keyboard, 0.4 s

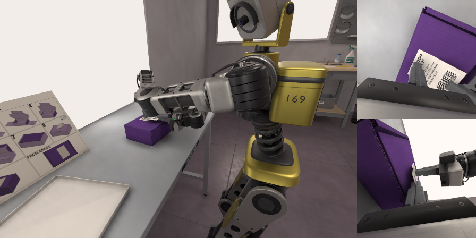R -105 345 818, -84 14 53, -12 -99 8, 0. L -186 347 863, -15 98 14, 93 19 -31, 0. Base. Camera 438, -1 40 92, 100 3 0

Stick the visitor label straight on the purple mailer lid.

R> z15 L> f4
